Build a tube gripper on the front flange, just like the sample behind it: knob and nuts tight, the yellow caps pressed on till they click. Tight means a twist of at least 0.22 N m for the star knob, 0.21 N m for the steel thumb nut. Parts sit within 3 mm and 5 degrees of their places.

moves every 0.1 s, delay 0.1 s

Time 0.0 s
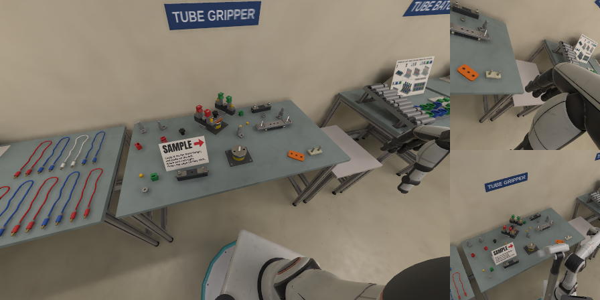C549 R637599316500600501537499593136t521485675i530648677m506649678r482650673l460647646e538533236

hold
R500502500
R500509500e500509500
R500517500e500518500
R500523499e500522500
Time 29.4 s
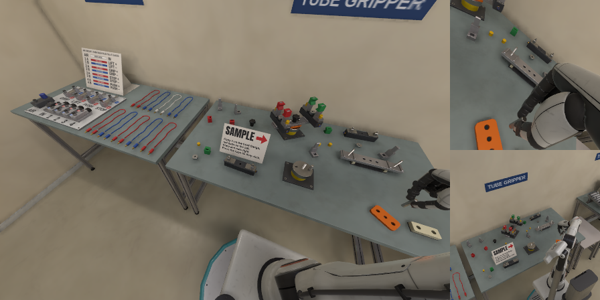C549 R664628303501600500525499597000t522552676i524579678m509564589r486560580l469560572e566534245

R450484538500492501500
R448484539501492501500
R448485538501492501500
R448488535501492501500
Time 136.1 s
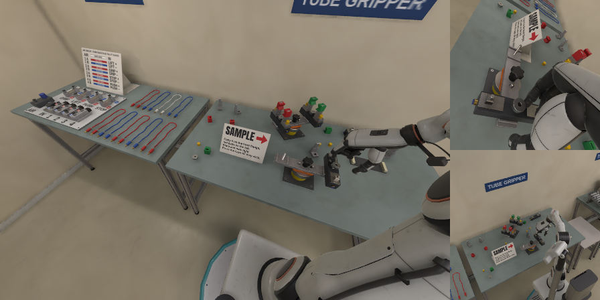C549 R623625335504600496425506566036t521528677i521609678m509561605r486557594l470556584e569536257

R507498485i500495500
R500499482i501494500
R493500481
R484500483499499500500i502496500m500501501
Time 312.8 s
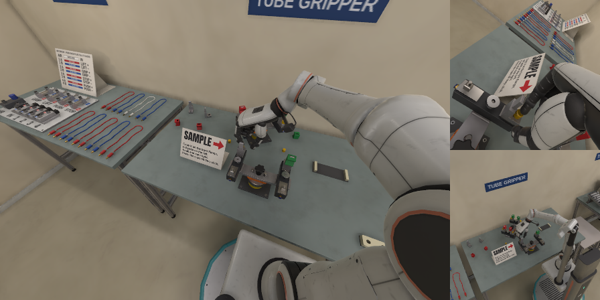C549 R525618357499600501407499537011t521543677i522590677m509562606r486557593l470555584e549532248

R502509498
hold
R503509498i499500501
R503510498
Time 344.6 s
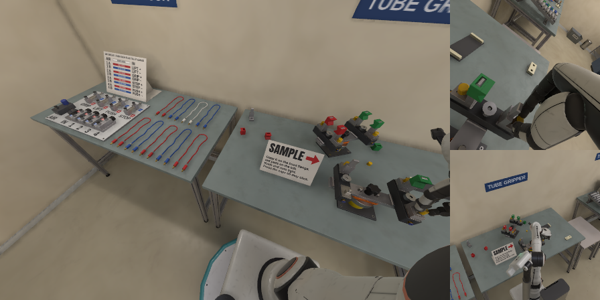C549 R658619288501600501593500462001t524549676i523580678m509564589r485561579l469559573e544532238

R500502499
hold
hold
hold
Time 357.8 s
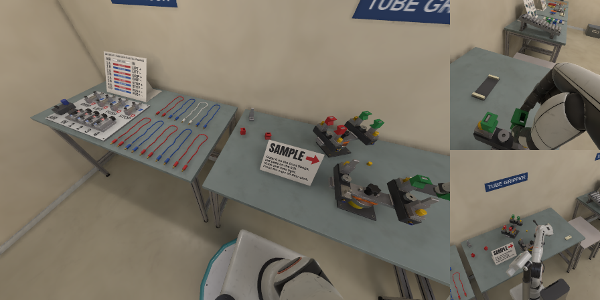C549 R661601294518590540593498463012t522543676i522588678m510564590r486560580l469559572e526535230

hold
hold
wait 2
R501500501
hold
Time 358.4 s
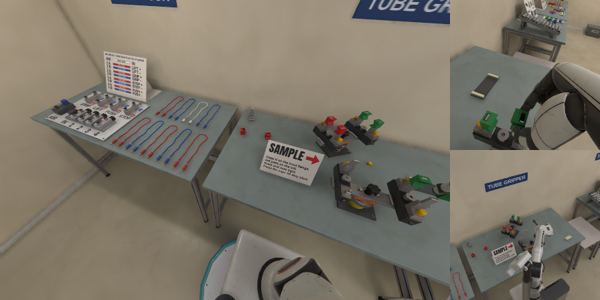C549 R661601293518590539593498463012t522543676i522588678m510564590r486560580l469559572e527535230

hold
hold
R499500500
R498502500500501499500
R497504500500501498500
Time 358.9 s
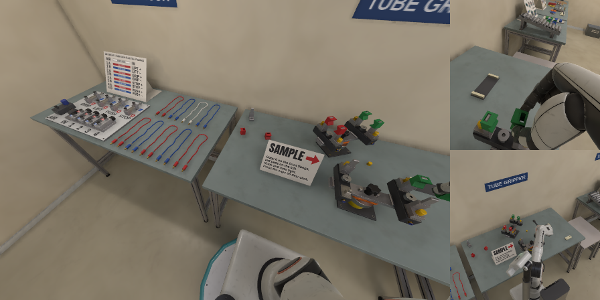C549 R661602294518590539593498463012t522543676i522588678m510564590r486560580l469559572e527535230

R498505499500501499500
R499505499
R499505500
R499505500
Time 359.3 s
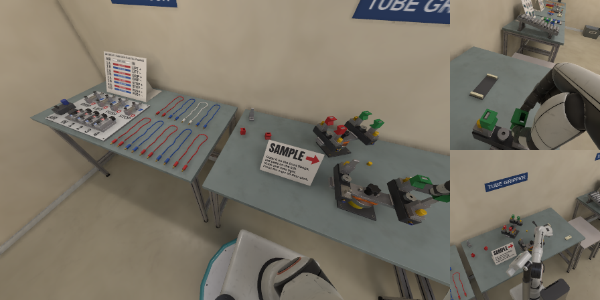C549 R661604294520590539592497462012t522543676i522588678m510564590r486560580l469559572e526535229

R500504500
R500505500
R500506500
R500507500
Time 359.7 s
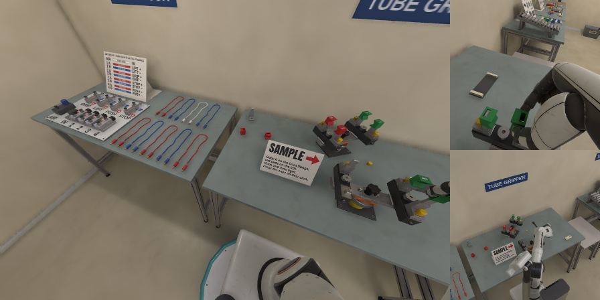C549 R660606294519590539592497462012t522543676i522588678m510564590r486560580l469559572e526535230

R500506500
R500505500
R500505500
R500506500
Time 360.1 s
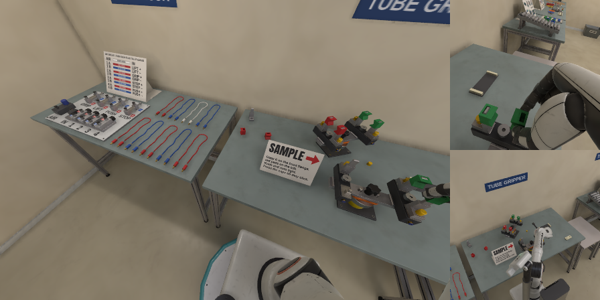C549 R660609294519590539592497462012t522543676i522588678m510564590r486560580l469559572e527535230

R500506499
R500505499500501499500
R500504500
R499505500500500500500
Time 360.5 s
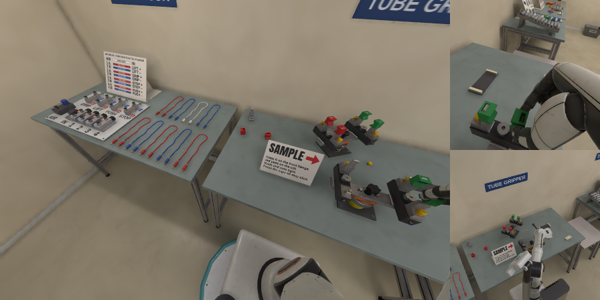C549 R661611293520590539592496461012t522543676i522588678m510564590r486560580l469559572e527535230

R499506499
R500506499
R501505500
R500507500
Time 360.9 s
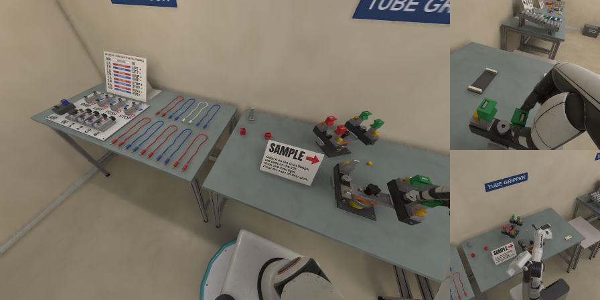C549 R660613293520590539592496461012t522543676i522588678m510564590r486560580l469559572e527535230

R500500500
R500499500
hold
hold
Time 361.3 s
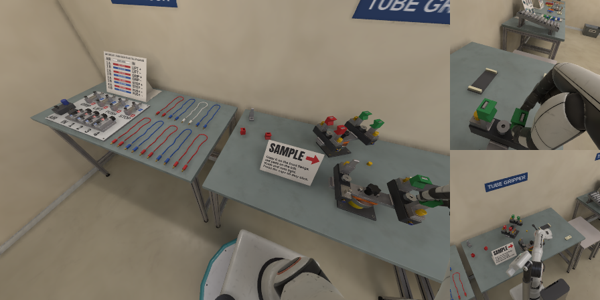C549 R660613293520590539592496461012t522543676i522588678m510564590r486560580l469559572e528535230

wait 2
R501499500t501507499i501492498
Rt500501500i500499500
R501499500t500499500i500501500
R500498500t500499500i500502500
R500498500t500499500i500502500
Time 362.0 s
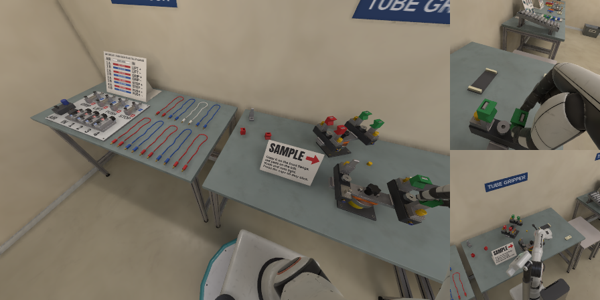C549 R661613293520590539592496461014t522541676i522590678m510564590r486560580l469559572e528535230

R500497500t500498500i500502500
R500494499t500491500i500509500m500500503r500498503l500499502
R500489499t500491500m499500506r500498509l501497508
R498482502t500495500i499507500m499499508r500498508l500498505
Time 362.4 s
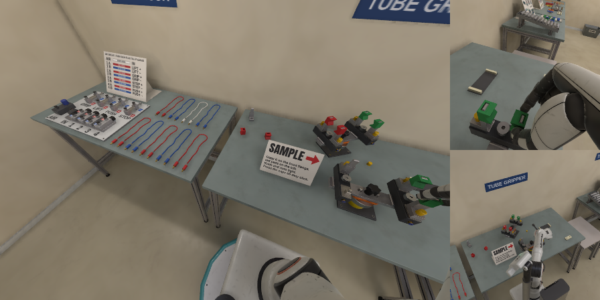C549 R661612293520590539592496461020t522537676i522594678m510564590r486559580l469559572e527535230

R494478508499499500500m499500509l501497505
R486479517498498501500m500500505r500500503l501498504
R478482526498497502500m500500503r500500503
R470486534497496502500m500500503r500500503l501500503
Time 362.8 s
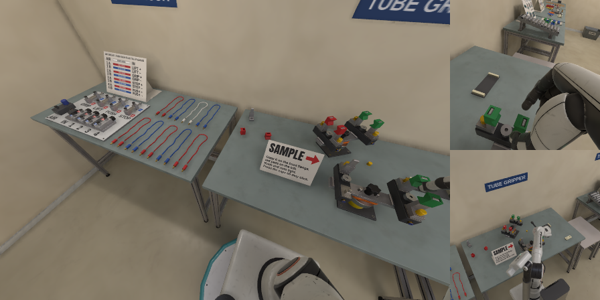C549 R658603297519590538593496462029t522532676i521602678m509563600r486557589l470555580e526536228

R465491541496495502500r500500503
R463498547495494503500m500500503r500500503l500500502
R461502552495494503500l500501502
R460506551495494503500m500499502
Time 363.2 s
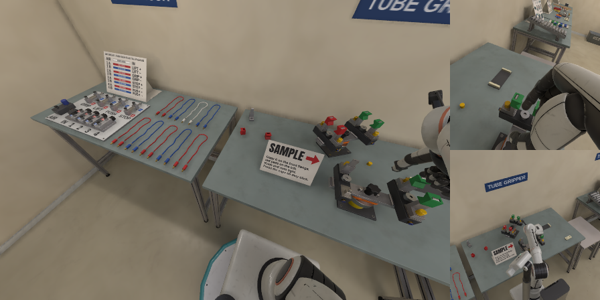C549 R643599314516593533595496468029t522532676i521602678m509563603r486557593l470555583e531535223

R459509550496494504500
R461512551496494504500m500500501
R463513551496494503500
R461513552495494503500
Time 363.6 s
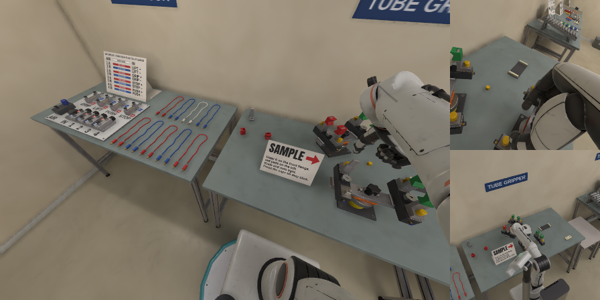C549 R625602335511596527597496475028t522532676i521602678m509562605r486557594l470556585e543533229

R459513550495494503500
R460515549496494503500
R461518548496494503500
R461520549496494503500
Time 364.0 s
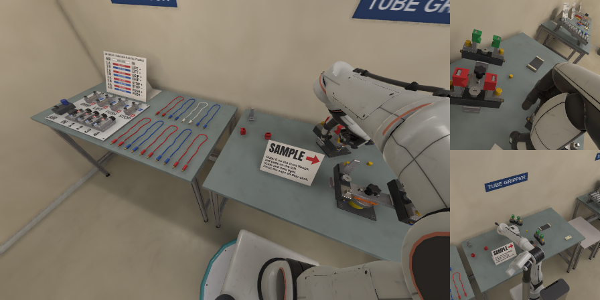C549 R607608357507598519598496483028t522532676i521602678m509562605r486557594l470556585e549532245

R461521550496494502500
R461522549496494502500
R463522546496494502500
R464523545496494502500
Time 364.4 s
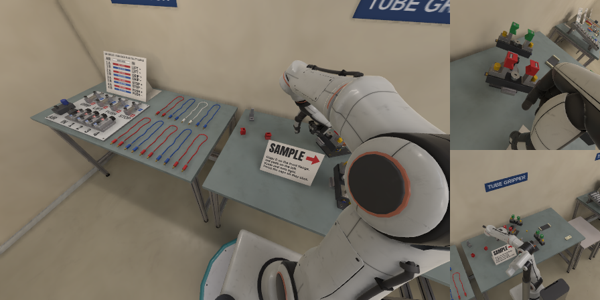C550 R590617378504599512600497491028t522532676i521602678m509562605r486557594l470556585e550536267

R464524545496494502500
R466524542497495502500
R469523538498496502500
R473523532498496501500
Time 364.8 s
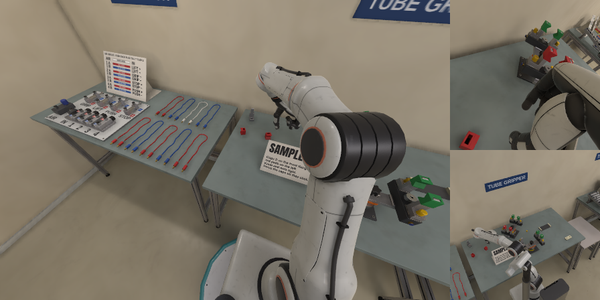C550 R576626395502600505600498498028t522532676i521602678m509562605r486557594l470556585e546546288

R478523527498496501500
R486521518
R492519510500499501500
R496514504
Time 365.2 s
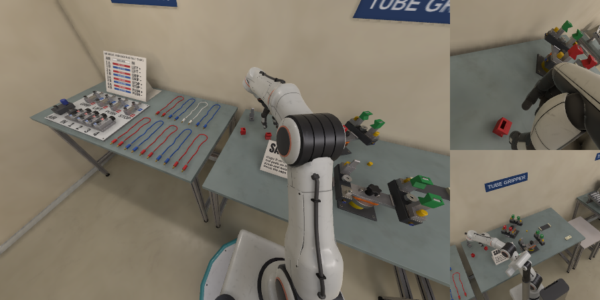C550 R565636408501600500600499503028t522532676i521602678m509562605r486557594l470556585e542556301

R498509500
R499504499
R500501499
hold
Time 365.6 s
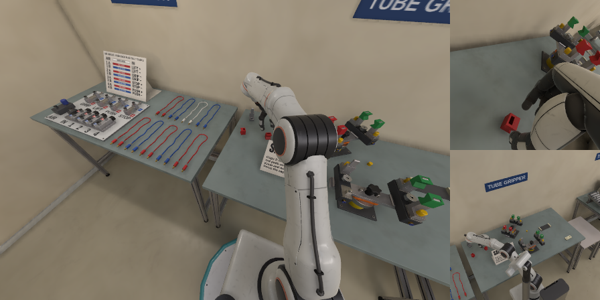C550 R563641410501600500600499503028t522532676i521602678m509562605r486557594l470556585e541558303

hold
hold
hold
R501499498
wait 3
R504503499t500498500i500501500
R507508500
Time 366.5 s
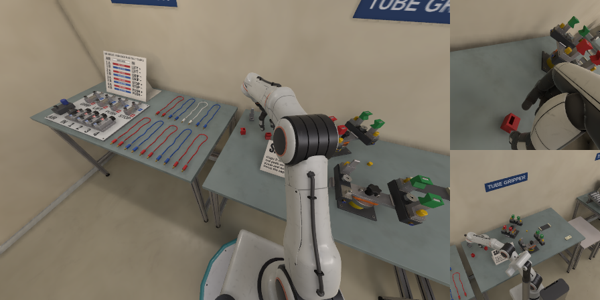C550 R563642410500600500600500503028t522532676i521602678m509562605r486557594l470556585e542558303

R507515500i500501500
R504519500
R502519498
R501515498
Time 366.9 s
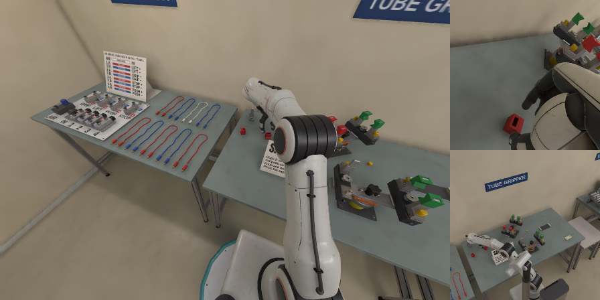C550 R565647410500600500600500503031t522530676i522603678m509562605r486557594l470556585e542559304

R501511498
R500507498
hold
hold
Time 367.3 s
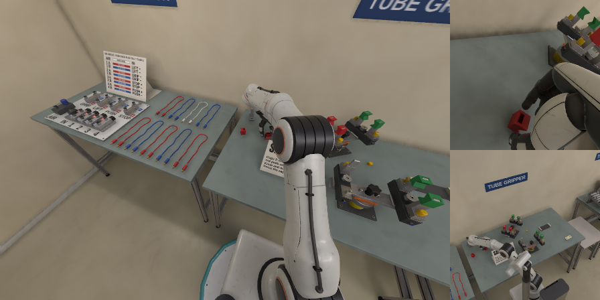C550 R565654410500600500600500503031t522530676i522603678m509562605r486557594l470556585e542560305

R501499499
R501499499
Rt500502500i500496499
R500498500t500505500i500494499
R500498501i500495500
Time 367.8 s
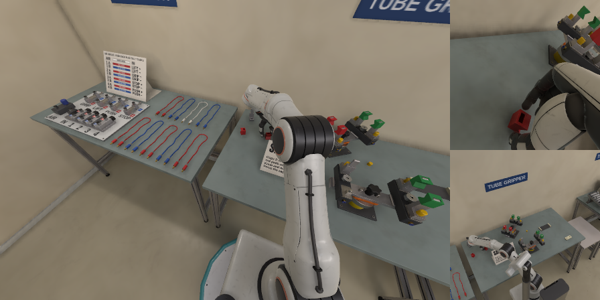C550 R565654410500600500600500503029t522531676i522601678m509562605r486557594l470556585e542560305

Rt500504500
R501499500t500503500i500497500
Rt499503500i499495500
Rt499503500
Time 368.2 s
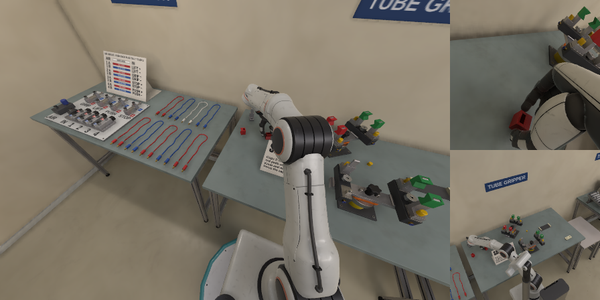C550 R565654411500600500600500503021t522537676i522596678m509562605r486557594l470556585e542561306

Rt500504500i500496500
Ri500495500
Rt500504500i500495500
Rt500504500i500495500
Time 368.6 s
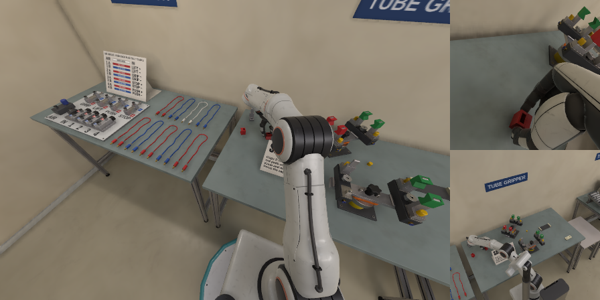C550 R565654411500600500600500503014t521541676i522591678m509562605r486557594l470556585e542561306

Rt500500499i500498500
Rt500505499i501493498m500500498r500500498l500500498
Rt501511497i502488496m500499495r500500496l500500496
Rt501515496i502486495r500500496l501500496
